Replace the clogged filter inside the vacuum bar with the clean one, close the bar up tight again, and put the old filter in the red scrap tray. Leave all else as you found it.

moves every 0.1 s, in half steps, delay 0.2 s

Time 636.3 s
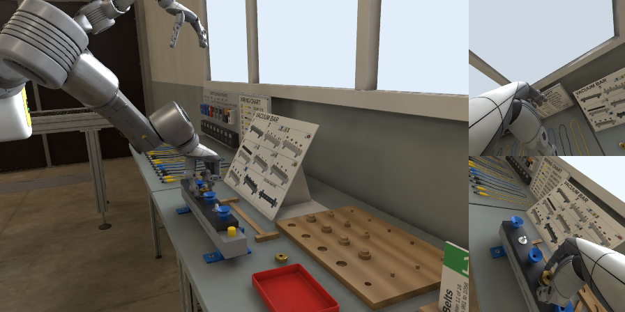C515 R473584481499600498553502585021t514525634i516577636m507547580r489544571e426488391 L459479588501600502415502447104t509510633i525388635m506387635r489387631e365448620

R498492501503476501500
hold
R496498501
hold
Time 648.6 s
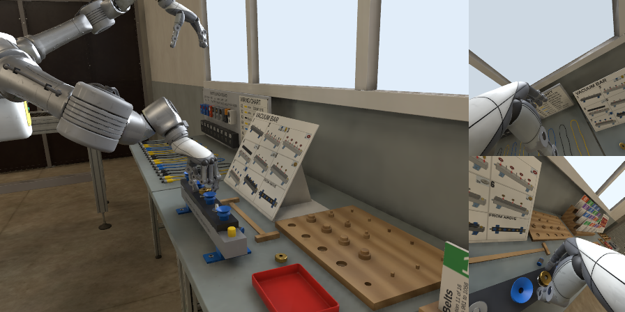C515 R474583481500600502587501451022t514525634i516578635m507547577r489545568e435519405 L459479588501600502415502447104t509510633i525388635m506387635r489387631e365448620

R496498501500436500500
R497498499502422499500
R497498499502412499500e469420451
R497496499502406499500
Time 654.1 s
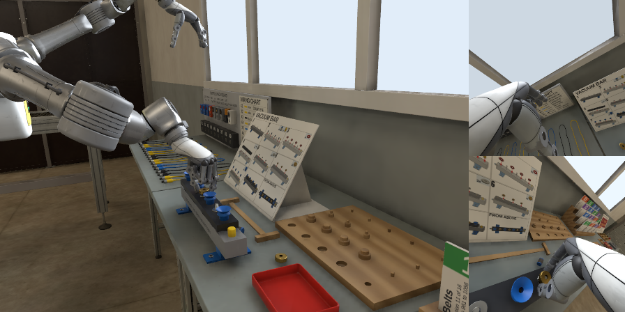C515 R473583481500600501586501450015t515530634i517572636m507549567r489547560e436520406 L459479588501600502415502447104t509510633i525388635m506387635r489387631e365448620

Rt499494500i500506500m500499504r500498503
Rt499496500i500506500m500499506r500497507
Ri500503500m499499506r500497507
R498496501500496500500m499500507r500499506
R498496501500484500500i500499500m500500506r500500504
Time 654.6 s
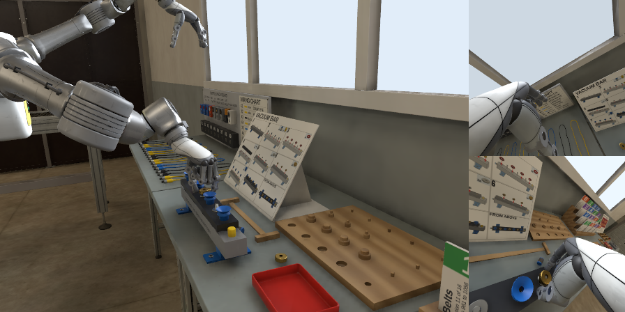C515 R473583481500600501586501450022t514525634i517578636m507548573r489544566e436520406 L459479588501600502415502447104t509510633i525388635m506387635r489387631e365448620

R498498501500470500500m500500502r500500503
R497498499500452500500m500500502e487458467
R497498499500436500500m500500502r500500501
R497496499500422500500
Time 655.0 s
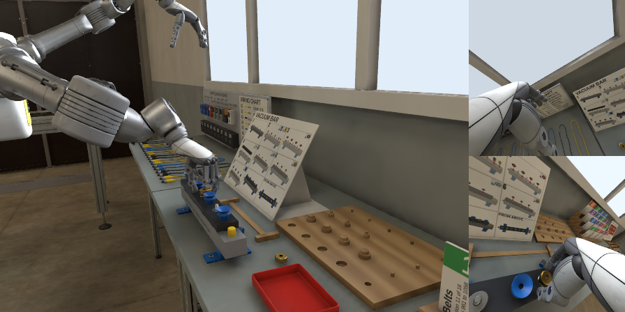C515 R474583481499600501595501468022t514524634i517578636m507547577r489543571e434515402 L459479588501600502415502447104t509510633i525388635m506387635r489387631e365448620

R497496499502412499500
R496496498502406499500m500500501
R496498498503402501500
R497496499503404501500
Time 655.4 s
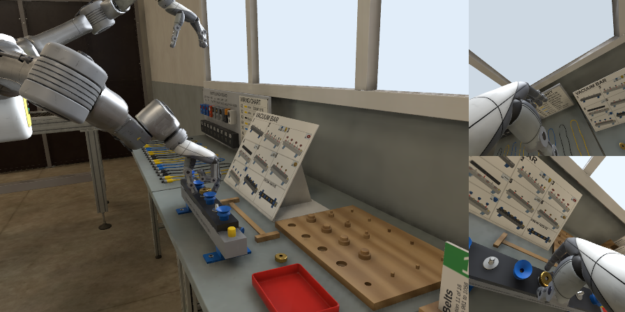C515 R473583481499600499596501526022t514524634i517578636m507547580r489544571e428501392 L459479588501600502415502447104t509510633i525388635m506387635r489387631e365448620

R498496501503408501500
R497496499503418501500e508446512
R499496498503428501500
R497494499503444501500
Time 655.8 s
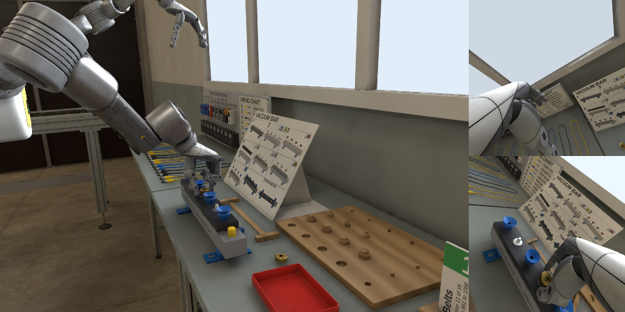C515 R473584481499600498561502579022t514524634i517578636m507547580r489544571e426489391 L459479588501600502415502447104t509510633i525388635m506387635r489387631e365448620

R496496501503460501500
R496496501501480502500
hold
hold
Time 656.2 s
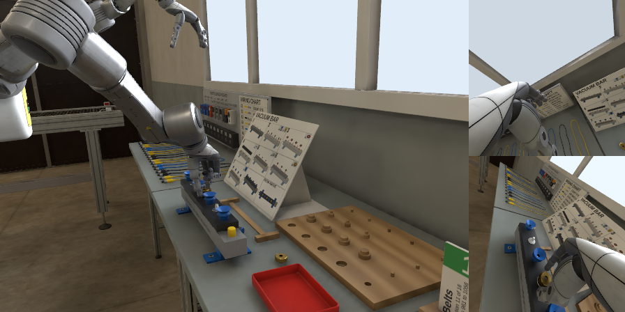C515 R473583481499600500535500594022t514524634i517578636m507547580r489544571e428482394 L459479588501600502415502447104t509510633i525388635m506387635r489387631e365448620

R497498502
Rt500502500i499497500
Rt501505500i500494500
Ri500494500
Rt501504500i500493500
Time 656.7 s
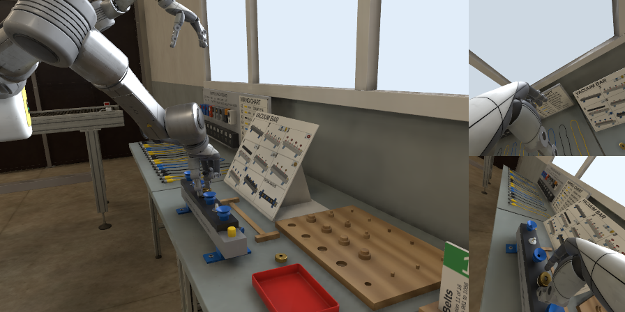C515 R473583481499600500535501594020t514525634i516576636m507547580r489544571e429482394 L459479588501600502415502447104t509510633i525388635m506387635r489387631e365448620

Rt500499500i500494500
Rt500499500i500494500
Rt500503499i500496499
Rt501508499i501493498m500500498r500500499
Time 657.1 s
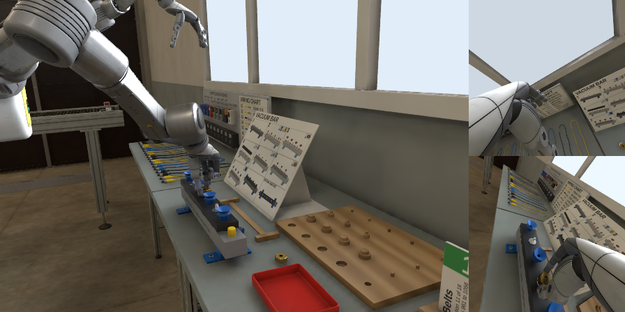C515 R473583481499600500535501594015t515527634i516569636m507547580r489544571e429482394 L459479588501600502415502447104t509510633i525388635m506387635r489387631e365448620

R497498499499502498500t501510498i502491497m500500496r500500497
R497498499499514498500t501510498i502490497
R496498501500530500500t501510498m500500497r500500497
R494500499500550500500t501510498i501490497m500500497r500500497
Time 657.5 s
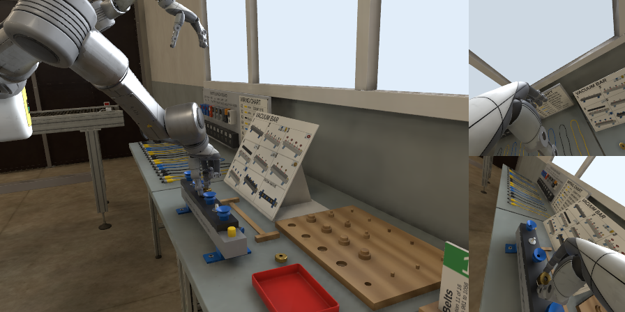C515 R473583481499600499538501592013t515529634i517568636m507547577r489544569e428483394 L459479588501600502415502447104t509510633i525388635m506387635r489387631e365448620

R494500499500566500500t501511498i501489497m500500497r500500497
R496498501502580499500t501512497i501487496m500500497r500500497
R496498501502588499500t501511497m500500497r500501497
R496498501501594497500t501511497m500500497r500501497
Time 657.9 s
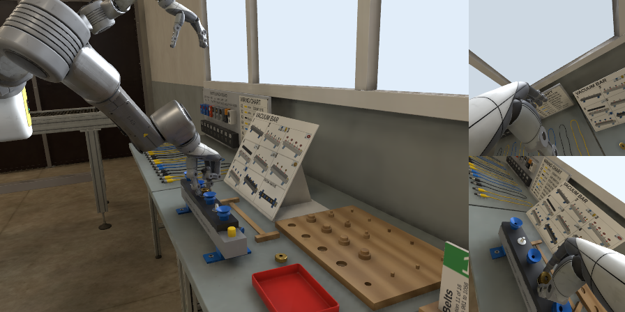C515 R473583481498600499573502568012t515530634i517568636m507548573r489544565e426490390 L459479588501600502415502447104t509510633i525388635m506387635r489387631e365448620

R496498501499596498500t501510497m500500497r500501497
R494498502499594498500t500510497m500500497e536578541
R494498502498590501500t500510497m500501497r500501498
R494498502498582501500t500510498
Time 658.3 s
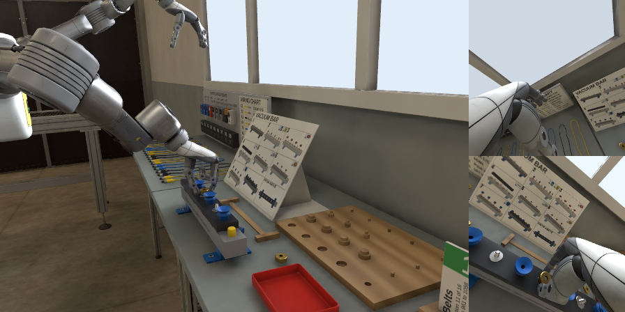C515 R474583481499600502600501508012t515530634i516569636m507548570r489545561e429504394 L459479588501600502415502447104t509510633i525388635m506387635r489387631e365448620

R494498502496572501500t500510498r500502499
R494498502496556501500t500510498
R494498502497540502500t500510497
R494498502498522501500t500510497
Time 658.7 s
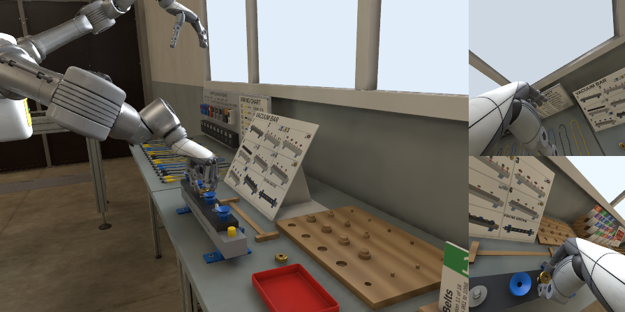C515 R474583481500600502591501458012t515530634i516569636m507549568r489547560e435516404 L460479588501600502415502447104t509510633i525388635m506387635r489387631e365448620

Rt500510497
Rt500510498
Rt500510498
Rt500507499i502490498
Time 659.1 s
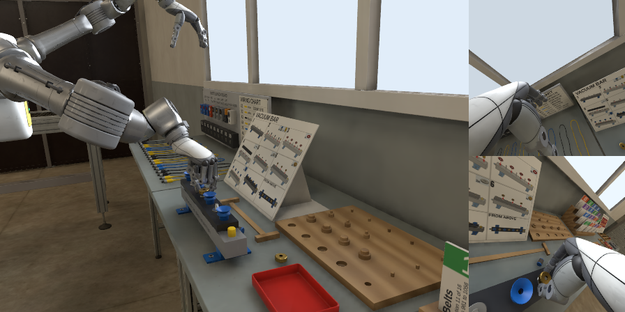C515 R474583481500600501586501449012t515531634i516569636m507549568r489547560e436519406 L459479588501600502415502447104t509510633i525388635m506387635r489387631e365448620

Rt500502499i500497499
Rt500500499i500501500
Rt500499500
Rt500499500
Rt500498500i500500499
Rt500496500i500502499
R496498501t499494500i500506499m500500502r500498504
Rt499496501i500506500m500498507r500499505
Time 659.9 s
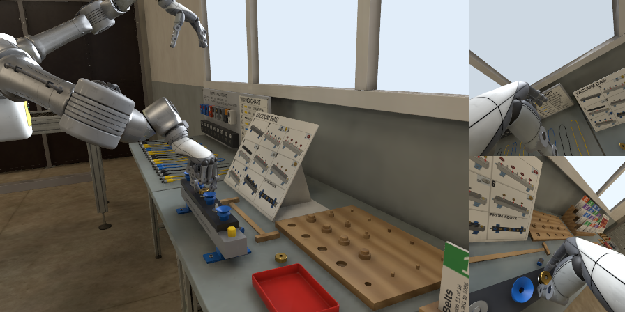C515 R474583481500600501586501450016t515529634i516572636m507549568r489547560e436519406 L459479588501600502415502447104t509510633i525388635m506387635r489387631e365448620

Rt500499500i500503500m500499509r500499506
R498498501500498500500m499499508r500499506
R498498501500484500500i500499500m499500505r500499505
R497498499500468500500r500498504
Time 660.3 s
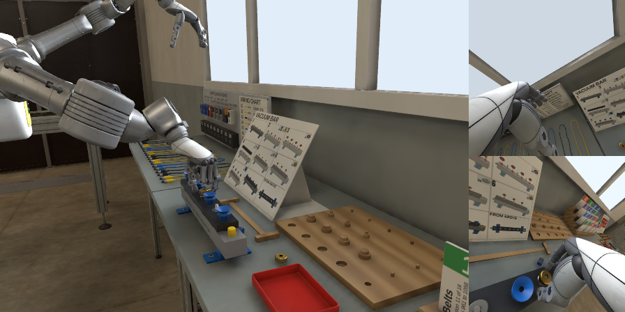C515 R473583481499600501586501450022t514524634i516578635m507547575r489546566e436519406 L459479588501600502415502447104t509510633i525388635m506387635r489387631e365448620

R496496498500450500500m500500502e483456465
R497496499500436500500
R497496499502422499500r500500501
R497498499502414499500
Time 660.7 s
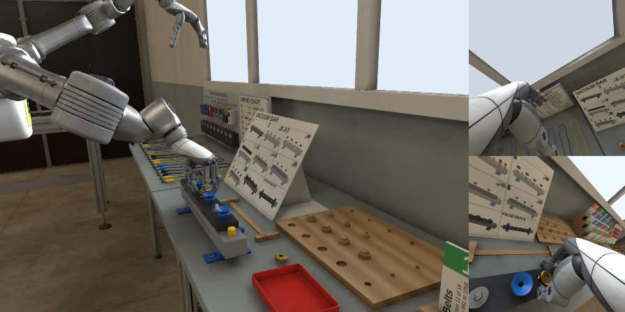C515 R473583481499600500597501474021t514525634i516578635m507547579r489543571e433511400 L459479588501600502415502447104t509510633i525388635m506387635r489387631e365448620

R497496499502406499500
R497496499503404501500
R497496499503404501500e483426483
R497498499503408501500
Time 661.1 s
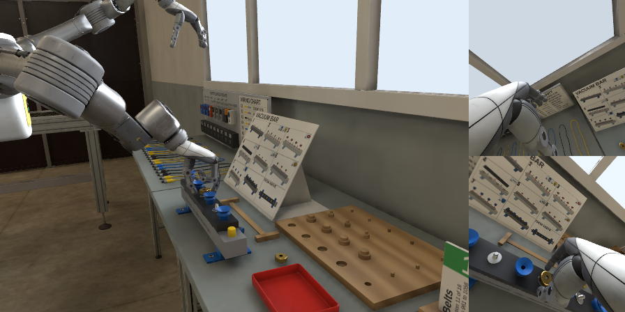C515 R473583481499600499594501535021t514525634i516577635m507547579r489543571e427497391 L459479588501600502415502447104t509510633i525388635m506387635r489387631e365448620

R497496499503418501500
R499496498503428501500
R499494498503444501500
R497494499503460501500
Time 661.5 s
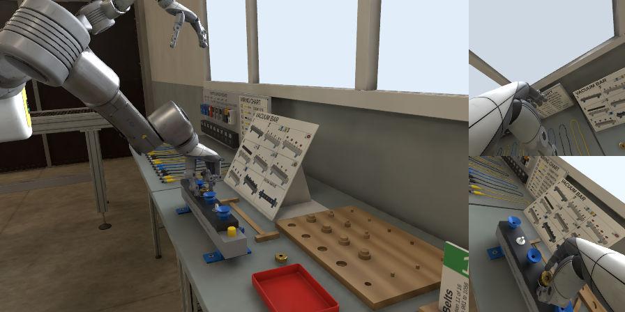C515 R473584481499600498556502583021t514525634i516577635m507547579r489543571e427486392 L459479588501600502415502447104t509510633i525388635m506387635r489387631e365448620

R496496501501480502500
hold
hold
hold
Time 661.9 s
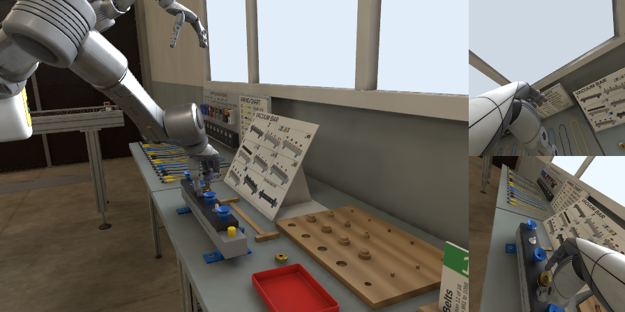C515 R473583481499600500535501594021t514525634i516577635m507547579r489543571e428482394 L459479588501600502415502447104t509510633i525388635m506387635r489387631e365448620

R497498502i500498500
Rt501503501i500495500
hold
Rt501504500i500495500
Rt501505500i500495500
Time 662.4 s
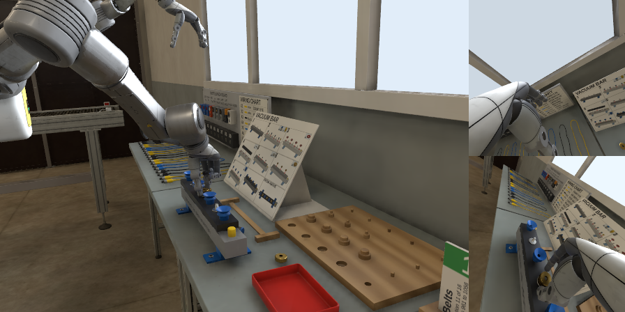C515 R473583481498600499535501594017t515527634i516574635m507547579r489543571e429482394 L459479588501600502415502447104t509510633i525388635m506387635r489387631e365448620

Rt500501500i500495500
Ri500495500
Rt500503499i500498499
Rt501508498i501494498m500500499r500500498
Rt501509498m500500496r500500497
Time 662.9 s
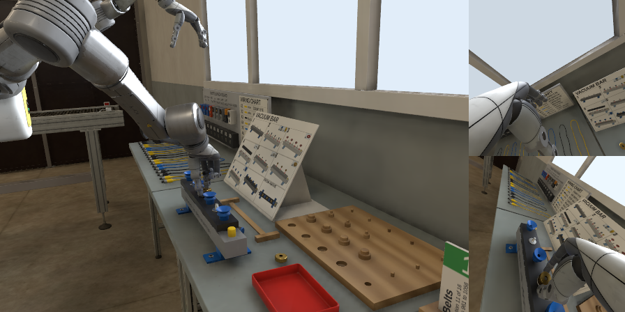C515 R473583481498600499535501594014t515528634i517569635m507547580r489543571e429482394 L459479588501600502415502447104t509510633i525388635m506387635r489387631e365448620

R496498501499502498500r500500497
R496498501499514498500t500508499i500494499m500500497r500500497
R498498501500530500500m500500497r500500497
R497498499500550500500t501508498m500500497r500500497
R496500501500566500500t501509498i501492498m500500497r500500497
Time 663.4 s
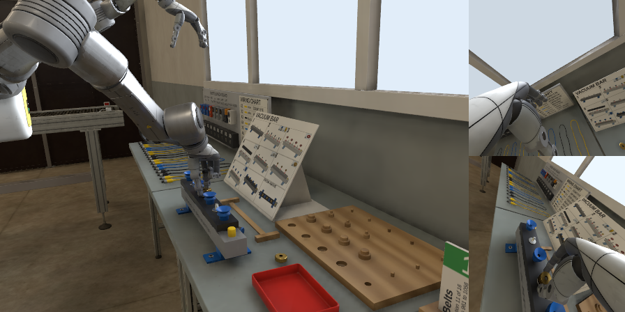C515 R473583481499600499541502591012t515530634i517569635m507547576r489544568e427484393 L459479588501600502415502447104t509510633i525388635m506387635r489387631e365448620

R496500501502578499500t501510497i502491497m500500497r500501497
R498498501502588499500t501510498i502489497m500500497r500501497
R498498501501594497500t501511497i502488496m500500497r500501497
R498498501499596498500t501511498i501488497m500501497r500501498e529568528
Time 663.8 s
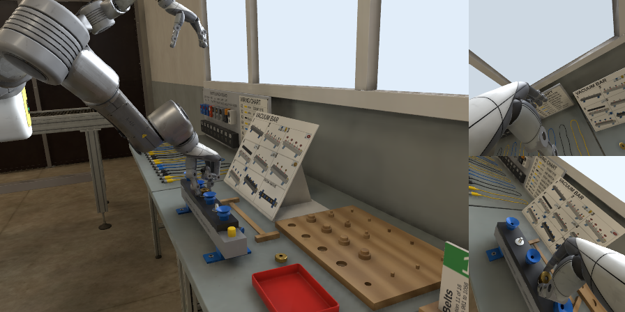C515 R473583481498600500578502562011t515531634i517570635m507547572r489544564e426493390 L459479588501600502415502447104t509510633i525388635m506387635r489387631e365448620

R497498502499594498500t501511497
R496498501497590499500t501511497i501489497r500502499
R494498502498582501500t501512497m500501499
R494498502497572502500t500511497
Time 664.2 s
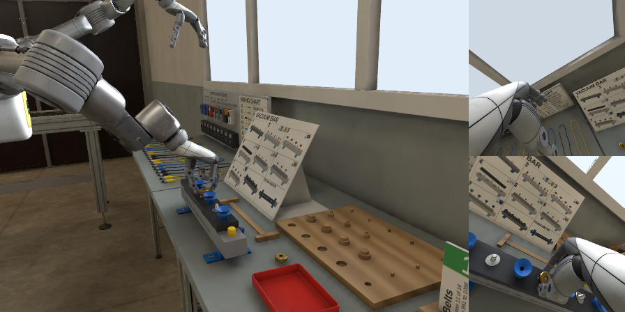C515 R474583481499600502600501500012t515531634i517569636m507548568r489545561e431507397 L459479588501600502415502447104t509510633i525388635m506387635r489387631e365449619

R494498502496556501500t500511497
R496498501496540501500t500510497
R496498501497522502500t500510497
R494498502498508501500t500510498
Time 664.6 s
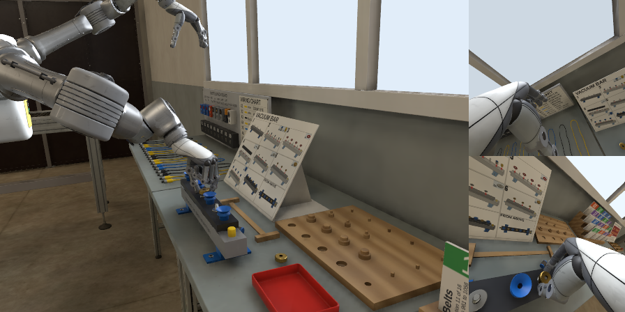C515 R474583481500600502589501455012t515531634i517570636m507549567r489547560e436517405 L460479588501600502415502447104t509510633i525388635m506387635r489387631e365449619

Rt500507499i501492498
Rt500508498i501491497
Rt500506498i500493498
Rt500502500i500498500
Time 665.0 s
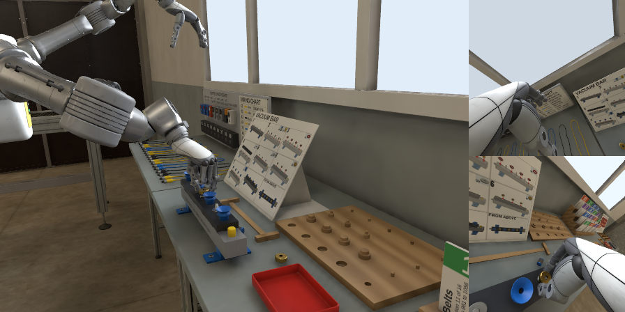C515 R474583481500600502586501449012t515531634i517570636m507549567r489547560e437518406 L459479588501600502415502447104t509510633i525388635m506387635r489387631e365448619

Rt500499500i500499500
Rt500499500i501500500
Rt500499500
Rt500498500i500500499
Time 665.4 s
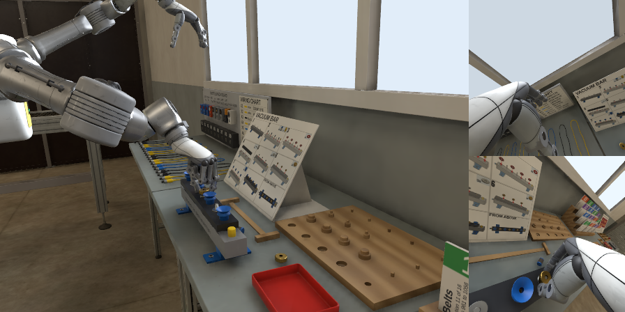C515 R473583481500600501586501449014t515530634i517573636m507549567r489547560e437518406 L459479588501600502415502447104t509510633i525388635m506387635r489387631e365449619

Rt499496500i500502500
Rt499495500i499505500m500499504r500498503
Ri500505500m500499506r500497507
Ri500502500m500500506r500497507
R497498499500496500500m500500507r500499506
R497498499500484500500m500500506r500500504
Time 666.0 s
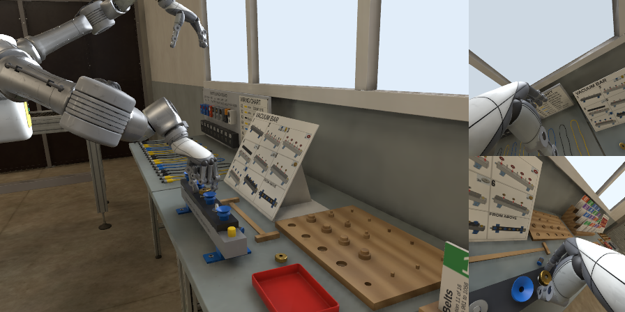C515 R473583481499600501586501449021t514525634i516577636m507548572r489544565e437518406 L459479588501600502415502447104t509510633i525388635m506387635r489387631e365449619

R497498499500468500500m500499504r500500503
R498498501500450500500m500500502e483458468
R498496501500436500500m500500502
R497496499502422499500
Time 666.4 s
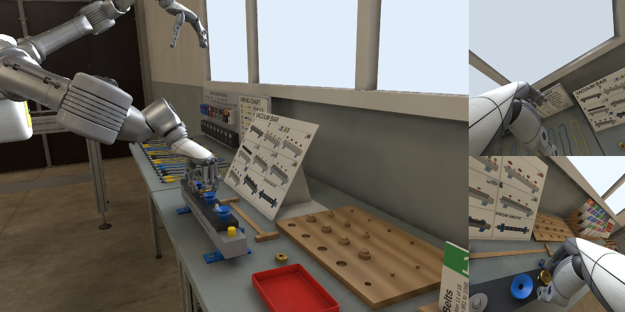C515 R473584481499600501593501463021t514525634i517577636m507547579r489544571e435513402 L459479588501600502415502447104t509510633i525388635m506387635r489387631e365448620

R497500499502412499500
R497498499502406499500
R497496499503404501500
R499494498503406501500
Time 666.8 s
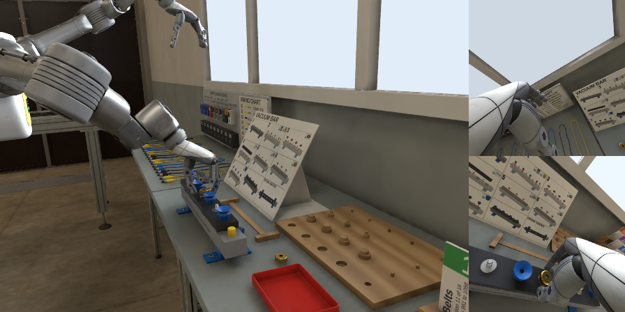C515 R473584481499600499598501518021t514525634i517577636m507547580r489543571e428500393 L459479588501600502415502447104t509510633i525388635m506387635r489387631e365448620

R497496499503410501500
R498496501503416501500
R500494500503428501500
R501494502503444501500
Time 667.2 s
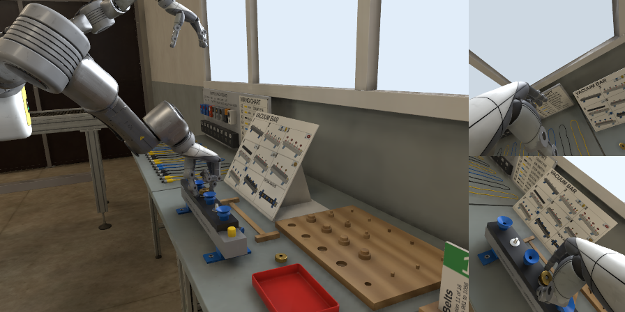C515 R473584481499600498567502574021t514525634i517577636m507547580r489543571e426489391 L459479588501600502415502447104t509510633i525388635m506387635r489387631e365448620

R497494502503460501500
R497496502500480500500
R496496501500494500500
R496498501
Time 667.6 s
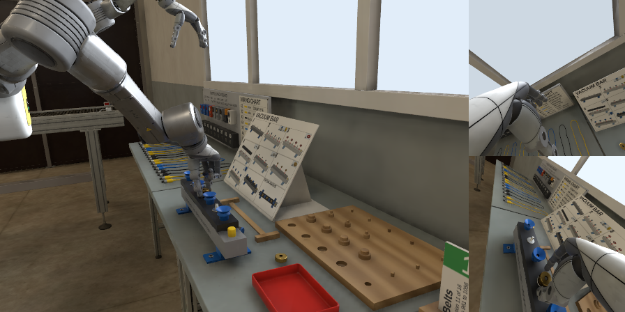C515 R473583481499600500536501593021t514525634i517577636m507547580r489543571e429483394 L459479588501600502415502447104t509510633i525388635m506387635r489387631e365448620

hold
Rt500502500i499497500
Rt501505500i500494500
Ri500494500
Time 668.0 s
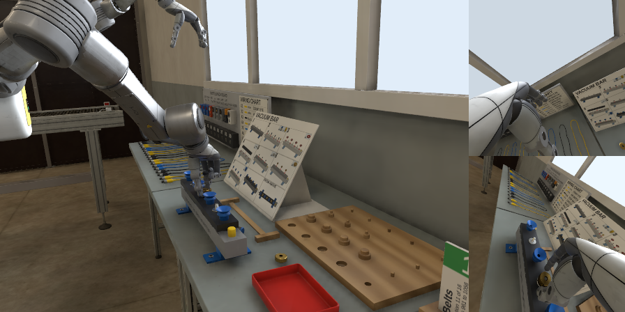C515 R473583481499600500535501594021t514525634i517576636m507547580r489543571e429483394 L459479588501600502415502447104t509510633i525388635m506387635r489387631e365448620

Rt501504500i500494500
Rt500499500i500494500
Ri500494500
R497498502500502500500t500503499i500496499
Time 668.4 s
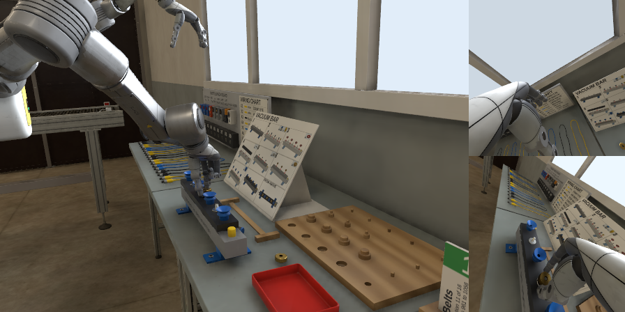C515 R473583481499600500535501594015t515528634i516570636m507547580r489543571e429482394 L459479588501600502415502447104t509510633i525388635m506387635r489387631e365448620

R497500499500514500500t501508498i501493497m500500498r500500499
R496500498500530500500t501511498i501492497m500500496r500500497
R494498499499550498500t501510498i502491497
R496498501499566498500t501510498i502490497m500500497r500500497e491536487
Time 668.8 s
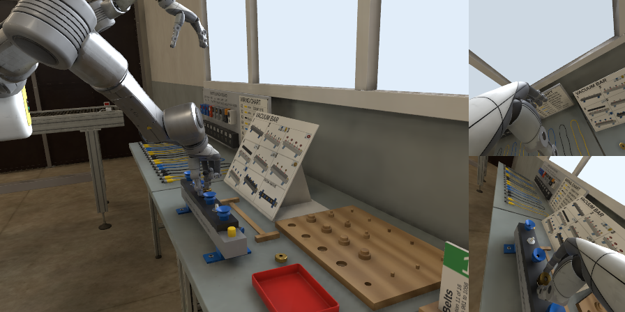C515 R473583481498600499544501590013t515528634i516568635m507548578r489544570e428484393 L459479588501600502415502447104t509510633i525388635m506387635r489387631e365448620

R496498501502580499500t501510498i502488497m500500497r500500497
R497498499502588499500t500509498i501487496m500500497r500500497
R497498499500594500500t500510498m500500497r500500497
R496498501499596498500t500509498m500500497r500501497
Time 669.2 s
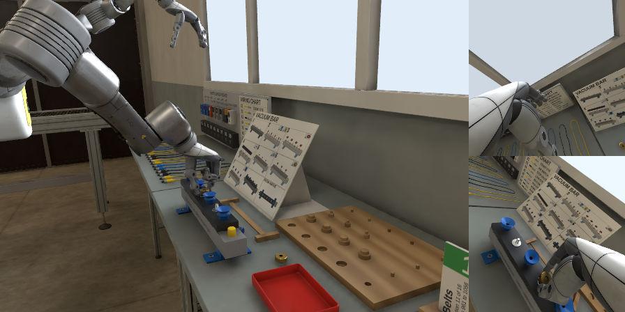C515 R473583481498600500583501555012t515530634i517569636m507548574r489544566e426492391 L459479588501600502415502447104t509510633i525388635m506387635r489387631e365448620

R494498499499594498500t500509498m500500497r500501497
R494498499497590499500t500509498m500500497r500501497e540576550
R493498500497584499500t500509498m500500497r500501498
R494498502497572499500t500509498m500501497
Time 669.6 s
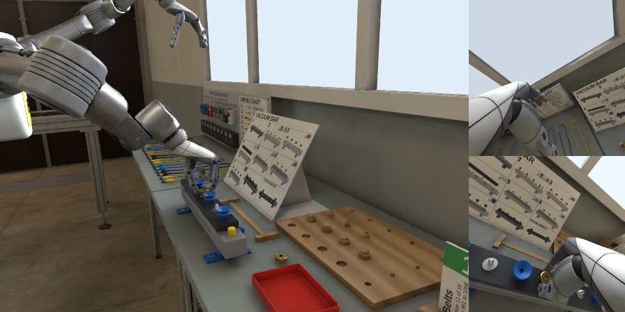C515 R474583481499600502600501493012t515530634i516569635m507548571r489545562e431506397 L460479588501600502415502447104t509510633i525388635m506387635r489387631e365448620

R494498502496556501500t500509498r499502499
R494498502497540502500t500508498
R494498502498522501500t500508498
Rt500508498
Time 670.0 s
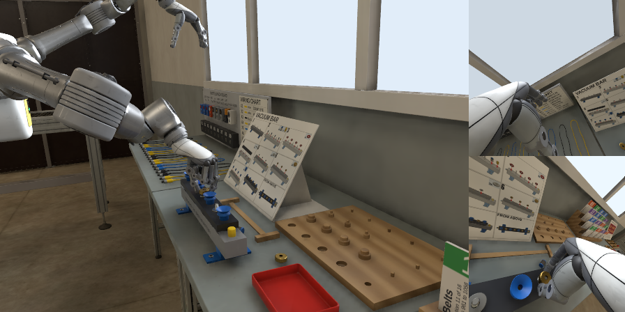C515 R474583481500600502588501453012t515531634i516569636m507549568r489547560e436516405 L460479588501600502415502447104t509510633i525388635m506387635r489387631e365448620

Rt500508498
Rt499508498
R496498501500500500500t499508498
Rt499508498
R496496501t499509498
Rt499509498i502487497
